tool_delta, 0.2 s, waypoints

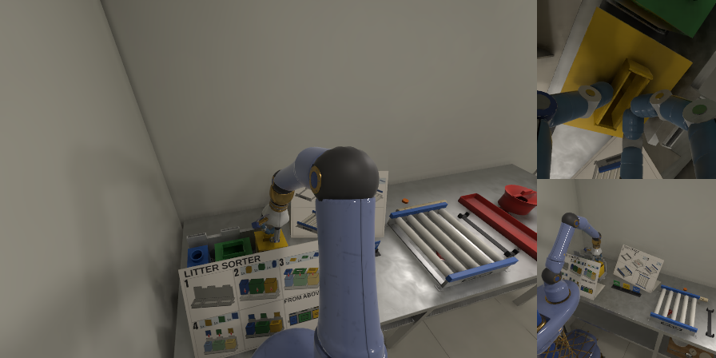R 9 652 515, -15 99 3, -21 -6 98, 13, tips 0 -21 145, 6 10 141, -5 10 141. Base. Camera 828, 0 61 79, 100 0 0

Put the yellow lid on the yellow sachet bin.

R498499506500500500487t500521490i487485488m513486489
